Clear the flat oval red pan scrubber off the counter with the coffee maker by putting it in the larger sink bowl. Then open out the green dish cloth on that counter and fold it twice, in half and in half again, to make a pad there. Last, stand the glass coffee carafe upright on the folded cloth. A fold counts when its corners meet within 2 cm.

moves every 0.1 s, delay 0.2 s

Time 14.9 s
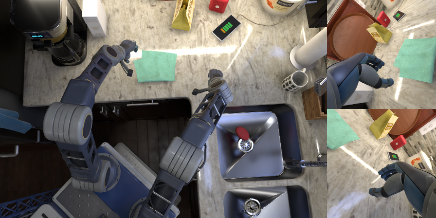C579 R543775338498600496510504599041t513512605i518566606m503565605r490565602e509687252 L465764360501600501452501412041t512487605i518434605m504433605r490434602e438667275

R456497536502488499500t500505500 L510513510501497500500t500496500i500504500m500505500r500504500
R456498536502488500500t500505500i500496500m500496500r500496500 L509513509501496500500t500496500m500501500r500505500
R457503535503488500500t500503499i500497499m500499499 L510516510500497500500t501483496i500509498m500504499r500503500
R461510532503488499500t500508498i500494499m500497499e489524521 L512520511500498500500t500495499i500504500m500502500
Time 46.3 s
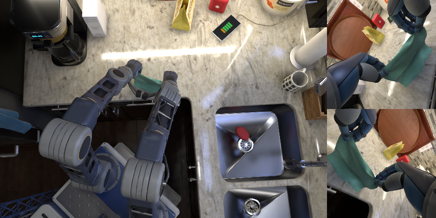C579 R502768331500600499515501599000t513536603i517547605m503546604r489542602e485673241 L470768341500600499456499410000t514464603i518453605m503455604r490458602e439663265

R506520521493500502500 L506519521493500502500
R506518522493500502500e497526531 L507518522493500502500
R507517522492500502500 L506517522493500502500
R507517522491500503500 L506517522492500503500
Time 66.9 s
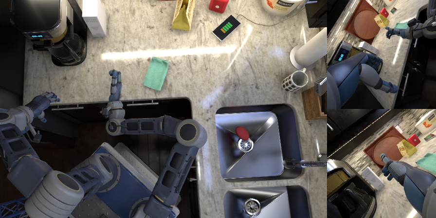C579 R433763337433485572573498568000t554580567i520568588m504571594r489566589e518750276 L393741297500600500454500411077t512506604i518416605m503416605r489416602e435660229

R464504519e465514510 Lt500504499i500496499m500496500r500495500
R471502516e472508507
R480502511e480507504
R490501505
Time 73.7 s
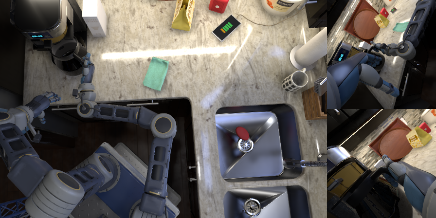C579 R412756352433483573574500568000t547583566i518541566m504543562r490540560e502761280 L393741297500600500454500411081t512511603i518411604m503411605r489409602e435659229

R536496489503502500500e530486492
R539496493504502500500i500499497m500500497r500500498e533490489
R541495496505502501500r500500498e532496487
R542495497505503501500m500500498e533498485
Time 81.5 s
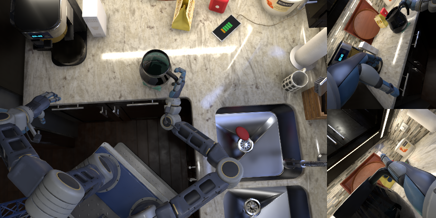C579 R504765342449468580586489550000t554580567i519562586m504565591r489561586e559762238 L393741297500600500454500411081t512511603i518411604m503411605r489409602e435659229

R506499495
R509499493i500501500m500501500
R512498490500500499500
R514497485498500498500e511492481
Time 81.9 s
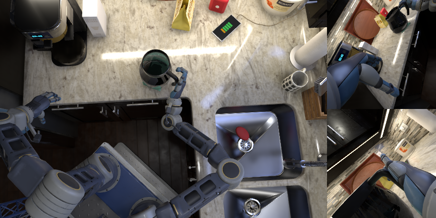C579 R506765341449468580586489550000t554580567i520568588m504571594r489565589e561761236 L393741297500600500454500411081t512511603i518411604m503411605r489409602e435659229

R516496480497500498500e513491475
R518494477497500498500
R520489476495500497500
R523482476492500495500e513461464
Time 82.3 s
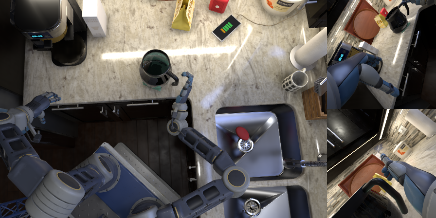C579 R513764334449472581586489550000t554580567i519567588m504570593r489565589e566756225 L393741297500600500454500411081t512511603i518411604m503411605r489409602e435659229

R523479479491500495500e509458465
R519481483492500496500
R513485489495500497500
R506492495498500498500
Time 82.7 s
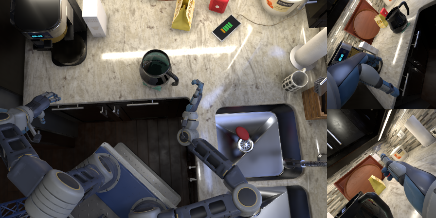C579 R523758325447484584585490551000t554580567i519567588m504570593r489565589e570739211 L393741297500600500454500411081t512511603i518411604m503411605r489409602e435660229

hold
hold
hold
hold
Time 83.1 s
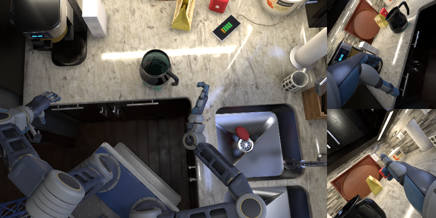C579 R526755323447488584585489552000t554580567i519567588m504570593r489565589e570735209 L393741297500600500454500411081t512511603i518411604m503411605r489409602e435659229

hold
R498499499
hold
R498499500
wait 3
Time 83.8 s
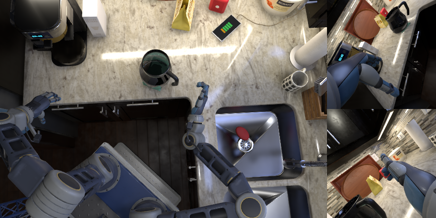C579 R525755323447488584585489552000t554580567i519567588m504570593r489565589e570735209 L393741297500600500454500411081t512511603i518411604m503411605r489409602e435659229

hold
hold
hold
hold
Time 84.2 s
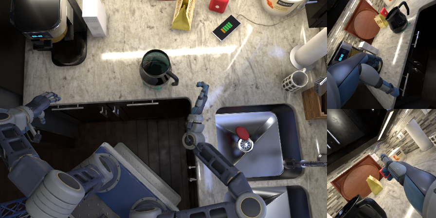C579 R525755323447488584585489552000t554580567i519567588m504570593r489565589e570735209 L393741297500600500454500411081t512511603i518411604m503411605r489409602e435659229

hold
hold
hold
hold
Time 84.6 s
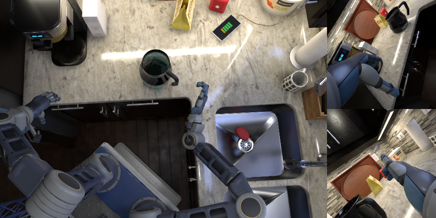C579 R525755323447488584585489552000t554580567i519567588m504570593r489565589e570735209 L393741297500600500454500411081t512511603i518411604m503411605r489409602e435659229

done
